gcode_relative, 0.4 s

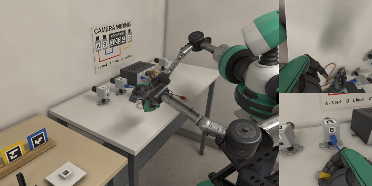R 572 -391 13, 61 22 -76, 35 -94 1, 4, tips 16 33 123, 16 59 123, 7 44 69, -10 40 61, -21 39 55. L 559 -166 133, 9 -100 -2, 6 -1 100, 15, tips 15 -26 124, 15 -68 125, 6 -43 74, -10 -40 66, -22 -40 60. Base. Camera 744 770 612, -16 -89 -43, -98 18 0

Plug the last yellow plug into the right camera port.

T1 G91 G1 X-0.6 Y-0.3 Z10.8 A0.0 B0.0 C0.0 S0.0
T1 M100 (thumb) -0.4 -4.6 1.6
T1 M100 (index) -0.2 3.9 1.8
T1 M100 (middle) 0.2 0.2 -4.3
T1 M100 (ring) 0.2 -0.1 -2.4
T1 M100 (little) -1.1 0.9 -2.6
T2 G91 G1 X0.0 Y0.0 Z0.0 A0.0 B0.0 C0.0 S14.6
